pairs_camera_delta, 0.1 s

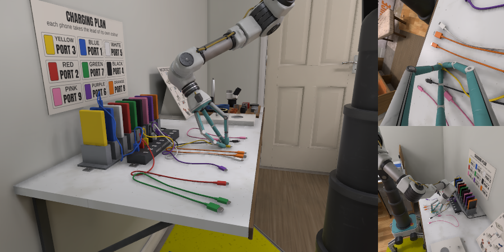R 125 58 849, 54 84 -6, -71 49 50, 5, tips 0 -4 198, 10 5 202, -11 6 201. Base. Camera 286, -2 -97 -25

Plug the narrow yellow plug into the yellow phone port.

position x=+2 y=+2 z=+1 rotation rx=+0.0 ry=+0.0 rz=-0.1 grip=-5 thumb thumb_x=+0 thumb_y=+0 thumb_z=+1 index index_x=-7 index_y=+1 index_z=-3 middle middle_x=+9 middle_y=+0 middle_z=-3 | base forward=+0 left=+0 turn_left=+0.0
